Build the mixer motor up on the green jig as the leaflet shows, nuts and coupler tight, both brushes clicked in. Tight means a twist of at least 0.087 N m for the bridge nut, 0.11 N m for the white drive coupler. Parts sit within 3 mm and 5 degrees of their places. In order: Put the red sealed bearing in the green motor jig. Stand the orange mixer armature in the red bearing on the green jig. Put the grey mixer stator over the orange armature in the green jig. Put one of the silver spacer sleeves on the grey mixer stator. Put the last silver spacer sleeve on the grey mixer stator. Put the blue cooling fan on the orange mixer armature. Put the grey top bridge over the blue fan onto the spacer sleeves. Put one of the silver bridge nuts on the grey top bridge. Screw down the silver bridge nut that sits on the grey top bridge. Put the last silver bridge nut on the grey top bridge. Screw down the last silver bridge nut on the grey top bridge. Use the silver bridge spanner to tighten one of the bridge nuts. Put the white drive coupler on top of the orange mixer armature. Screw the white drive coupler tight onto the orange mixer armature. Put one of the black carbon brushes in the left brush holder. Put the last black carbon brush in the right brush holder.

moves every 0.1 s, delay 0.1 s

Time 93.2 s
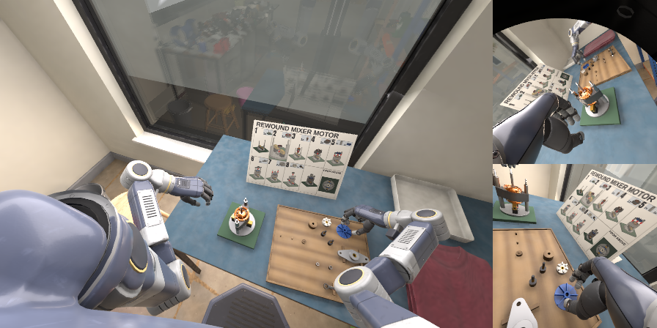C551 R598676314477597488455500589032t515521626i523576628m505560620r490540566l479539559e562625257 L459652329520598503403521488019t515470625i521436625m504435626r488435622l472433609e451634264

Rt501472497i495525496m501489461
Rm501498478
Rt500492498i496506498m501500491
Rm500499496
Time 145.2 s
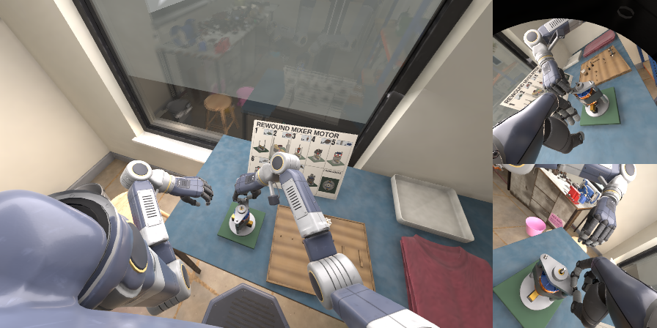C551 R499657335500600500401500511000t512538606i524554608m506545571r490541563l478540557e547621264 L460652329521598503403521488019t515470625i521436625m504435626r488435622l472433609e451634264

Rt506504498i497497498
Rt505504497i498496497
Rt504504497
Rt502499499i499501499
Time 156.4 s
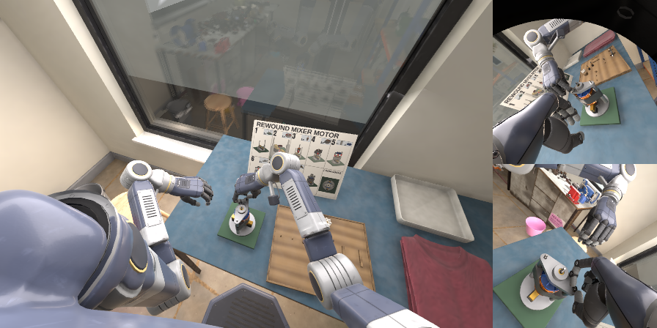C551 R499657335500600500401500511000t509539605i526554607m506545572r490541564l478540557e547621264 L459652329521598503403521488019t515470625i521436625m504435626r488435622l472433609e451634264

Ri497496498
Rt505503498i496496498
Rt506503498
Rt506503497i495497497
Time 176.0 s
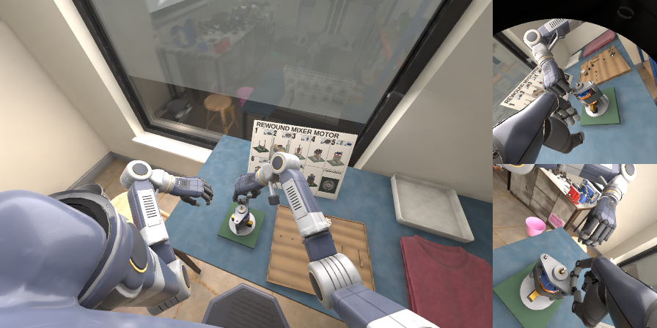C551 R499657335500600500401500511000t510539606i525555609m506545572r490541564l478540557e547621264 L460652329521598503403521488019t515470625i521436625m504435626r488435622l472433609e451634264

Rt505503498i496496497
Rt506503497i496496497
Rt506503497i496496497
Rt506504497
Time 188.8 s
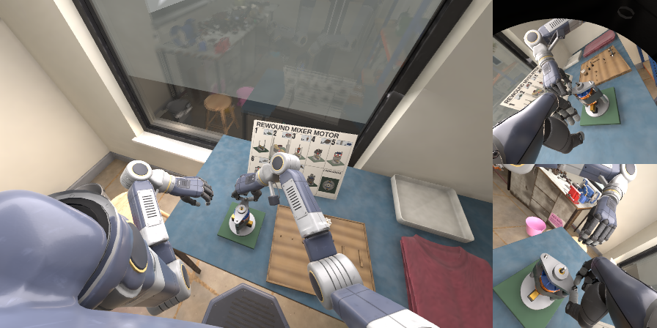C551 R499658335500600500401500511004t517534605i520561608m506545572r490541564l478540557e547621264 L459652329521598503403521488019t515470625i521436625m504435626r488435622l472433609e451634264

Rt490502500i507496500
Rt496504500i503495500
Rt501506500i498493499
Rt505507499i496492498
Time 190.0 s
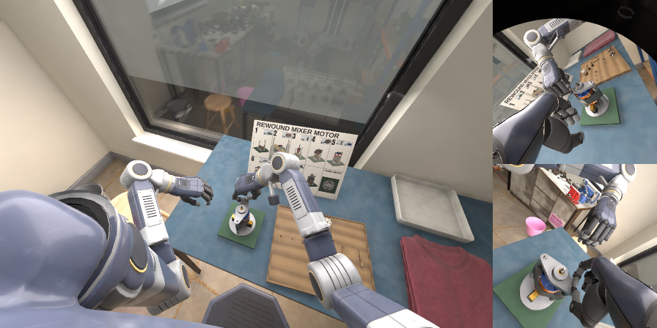C551 R499658335500600500401500511000t514537606i522556609m506545572r490541564l478540557e547621264 L460652329521598503403521488019t515470625i521436625m504435626r488435622l472433609e451634264

Rt505504497
Rt502499500i499500500
Rt502498499i499503499
Rt501497499i499505499
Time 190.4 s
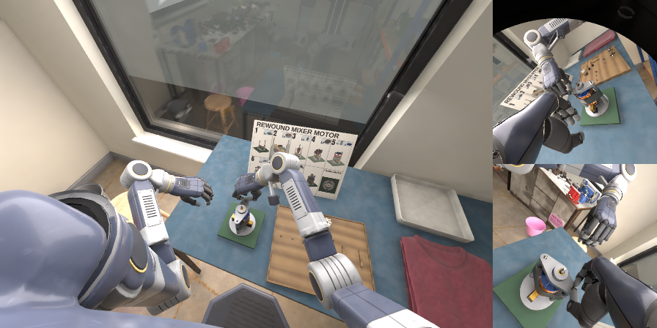C551 R499658335500600500401500511000t518536605i518557608m506545572r490541564l478540557e547621264 L460652329521598503403521488019t515470625i521436625m504435626r488435622l472433609e451634264

Rt499497500i501504500
Rt494499500i505501500
Rt490501500i509498500
Rt489502500i508496500
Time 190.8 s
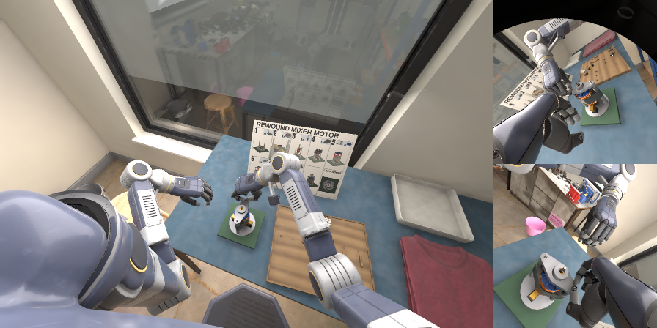C551 R499658335500600500401500511004t515534605i521561608m506545572r490541564l478540557e547621264 L459652329521598503403521488019t515470625i521436625m504435626r488435622l472433609e451634264

Rt494503500i505495500
Rt500505500i500494499
Rt504507499i496493498
Rt505507499i495493498
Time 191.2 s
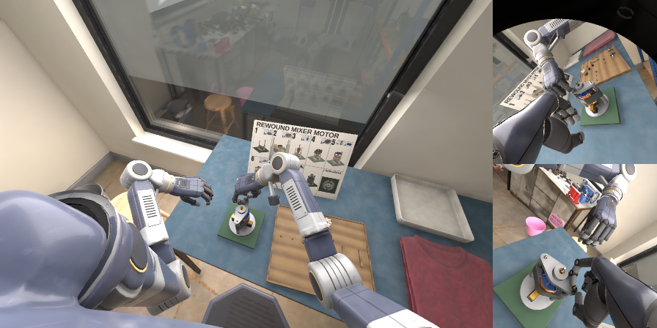C551 R499658335500600500401500511000t508538605i527555607m506545572r490541564l478540557e547621264 L459652329521598503403521488019t515470625i521436625m504435626r488435622l472433609e451634264

Rt505503500i497496499
Rt505503499i497496498
Rt506503498
Rt506503498i497496497
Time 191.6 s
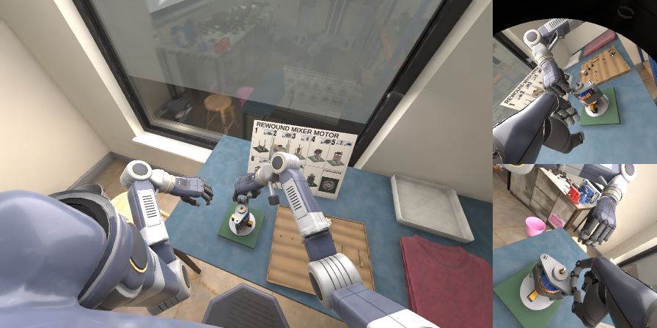C551 R499657335500600500401500511000t510538606i525555609m506545572r490541564l478540557e547621264 L460652330521598503403521488019t515470625i521436625m504435626r488435622l472433609e451634264

Rt506503497i496496497
Rt506503497i496496497
Rt506504497i496496497
Rt505504497
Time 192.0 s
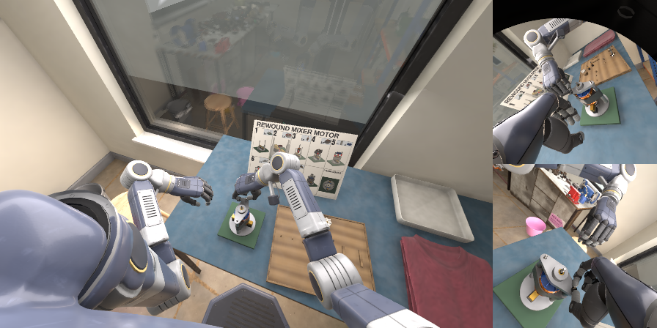C551 R499658335500600500401500511000t515536606i520556609m506545572r490541564l478540557e547621264 L460652330521598503403521488019t515470625i521436625m504435626r488435622l472433609e451634264

hold
Rt502499499i500502499
Rt502497499i500504499
Rt500497500
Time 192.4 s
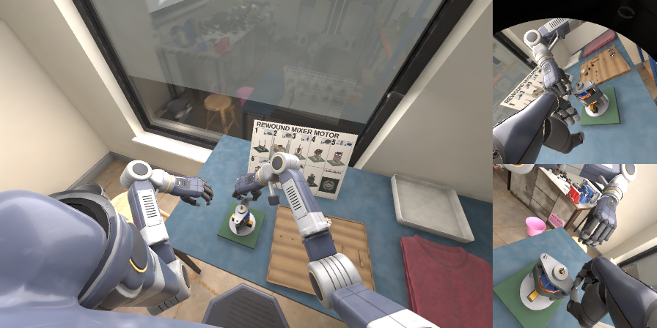C551 R499658335500600500401500511000t518536605i518558608m506545572r490541564l478540557e547621264 L460652329521598503403521488019t515470625i521436625m504435626r488435622l472433609e451634264

Rt496498500i503503500
Rt491500500i507499500
Rt489502500i509497500
Rt492503501i506496500
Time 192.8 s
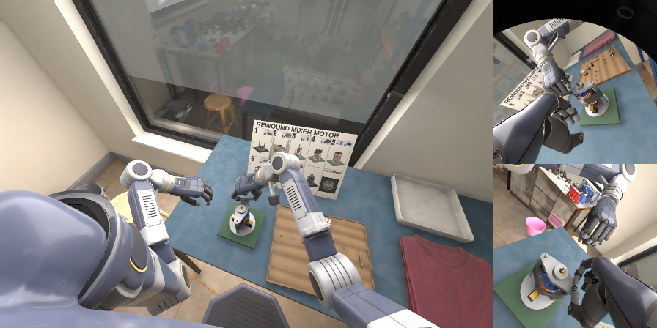C551 R499658335500600500401500511003t513534605i523560608m506545572r490541564l478540557e547621264 L459652329521598503403521488019t515470625i521436625m504435626r488435622l472433609e451634264

Rt497504501i502495500
Rt503506500i498494499
Rt505507498i496493498
Rt505504498
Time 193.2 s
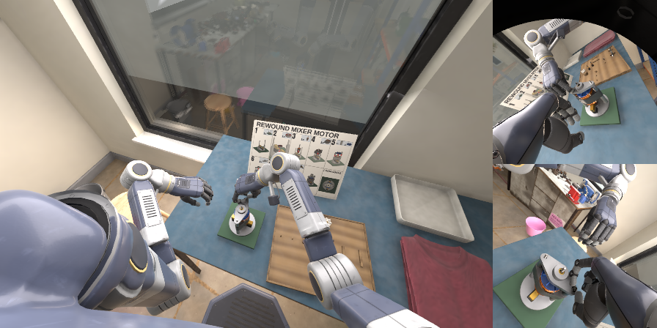C551 R499658335500600500401500511000t509539605i526554608m506545572r490541564l478540557e547621264 L459652329521598503403521488019t515470625i521436625m504435626r488435622l472433609e451634264

Rt505503498
Ri497496497
R501500499t506502498i496497497
Rt508502498
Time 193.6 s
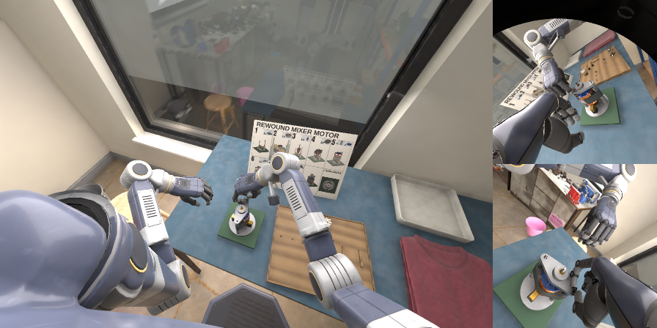C551 R499658335500600500401500511000t509539606i525554608m506545572r490541564l478540557e547621264 L460652329521598503403521488019t515470625i521436625m504435626r488435622l472433609e451634264

Ri496497498
Rt508503498i496496498
Rt506504497
R501500502501500500500
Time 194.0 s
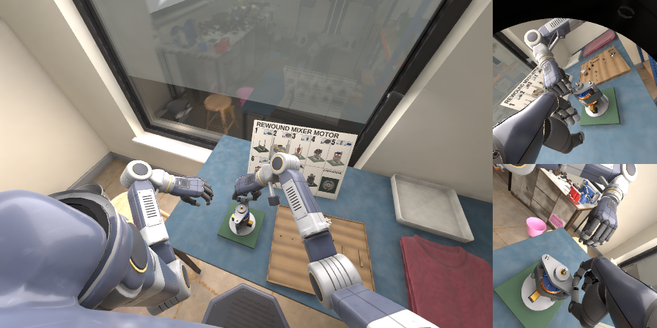C550 R499658334500600499401500511000t515536606i520557608m506545572r490541564l478540557e547621264 L460652330521598503403521488019t515470625i521436625m504435626r488435622l472433609e451634265

Rt502504498i500496498
Rt501501499i500500499
Rt501498500i499504500
Rt500497500i498505500
Ri499504500
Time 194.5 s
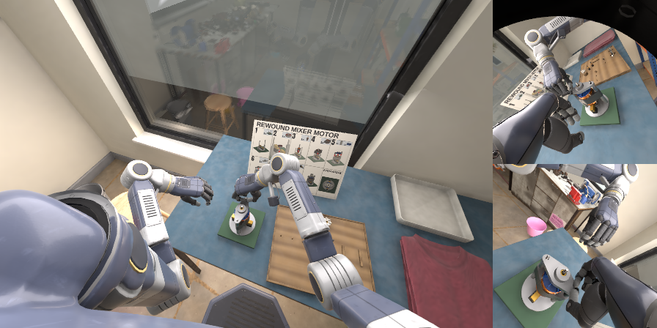C550 R499658335500600500401500511000t519536605i519557608m506545572r490541564l478540557e547621264 L460652330521598503403521488019t515470625i521436625m504435626r488435622l472433609e451634265

hold
Rt499500500
Ri501500500
Rt500499500i500501500
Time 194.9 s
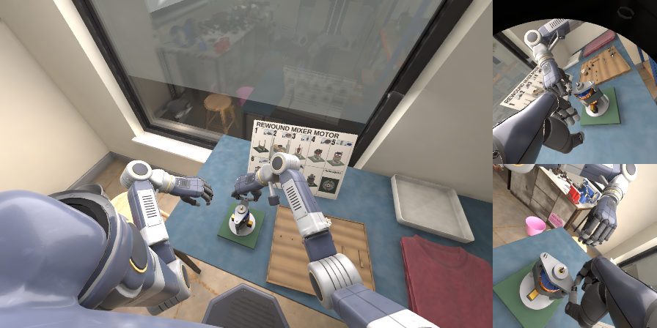C551 R499658335500600500401500511005t519533605i518561608m506545572r490541564l478540557e547621264 L459652329521598503403521488019t515470625i521436625m504435626r488435622l472433609e451634264

R501499499t499498501m500500502r500499501l500500501
Rm500499502
hold
Rm500499501r500500501l500499501
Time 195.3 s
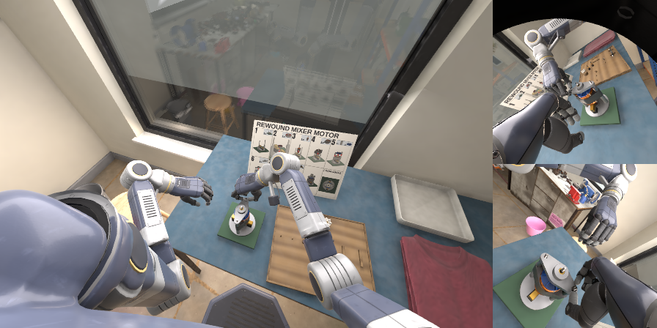C551 R499658335500600500401500511006t518532606i518562608m506544574r490540565l478540558e547621264 L459652329521598503403521488019t515470625i521436625m504435626r488435622l472433609e451634264

Rl501499501
R500498498500497500500
R499497498500493500500
R500498499500490500500
R500499499500487500500
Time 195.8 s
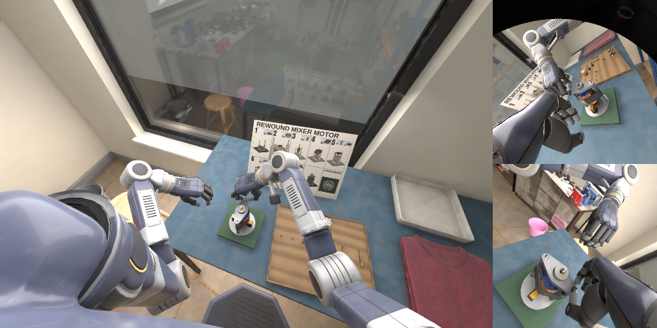C551 R499657335500600500400500506006t517532606i518562608m506543574r490540566l479539559e547620265 L459652329521598503403521488019t515470625i521436625m504435626r488435622l472433609e451634264

R500499498500484500500
R500499499500482500500
R500499499500483500500
R500499498500484500500
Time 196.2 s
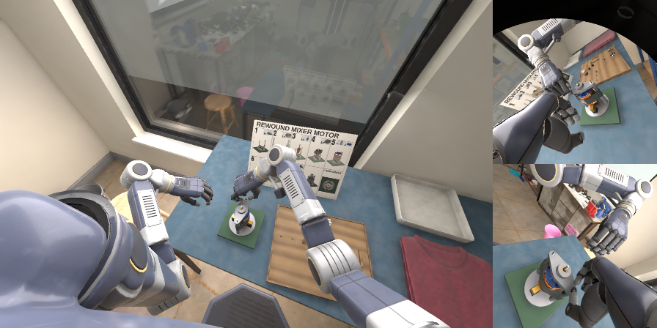C551 R499657335500600500402500482006t517532606i518562608m506543574r490540566l479539559e547616271 L459652329521598503403521488019t515470625i521436625m504435626r488435622l472433609e451634264

R500499498500486500500
R500499499500488500500
R500499499500490500500
R500499498500492500500
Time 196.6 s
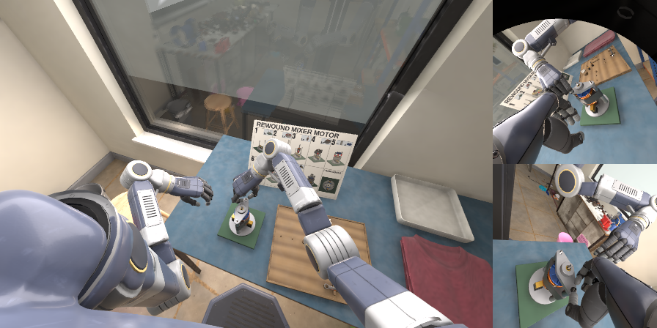C551 R499657335500600500408500461006t517532606i518562608m506543574r490540566l479539559e545610277 L459652329521598503403521488019t515470625i521436625m504435626r488435622l472433609e451634264

R501499498500495500500
R501500498500497500500
hold
R500499499
